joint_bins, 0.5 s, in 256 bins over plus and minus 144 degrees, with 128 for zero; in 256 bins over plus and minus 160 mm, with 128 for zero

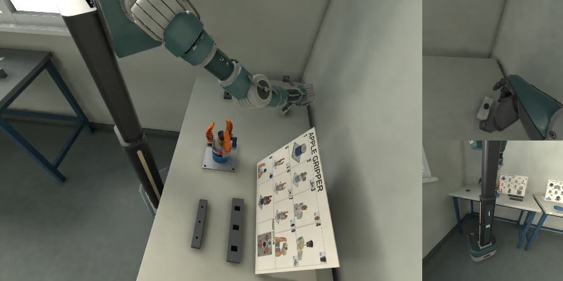R joints 38 24 -38 39 83 -40 -32, 636 -188 859, -10 33 -94, 96 29 -1, 53, tips 15 0 124, 15 93 126, 7 43 74, -10 40 66, -22 39 59. Torso joints 914. Base. Camera -123 -705 1653, 31 52 -79, 85 -52 -1

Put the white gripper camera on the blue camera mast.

128 128 128 128 128 128 128 142 128 128 128 128 128 128 128 128 128 128 128 128 128 128 128 128 128 128 128
